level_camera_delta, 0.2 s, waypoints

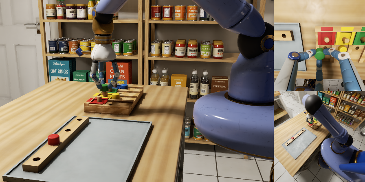R -120 275 1057, -1 100 -2, 66 2 75, 25, tips 0 -19 146, 18 11 146, -19 11 146. Base. Camera 384, 0 27 96, 100 0 0

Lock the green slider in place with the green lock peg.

R516499552501500500486t500515493i481489489m519489490
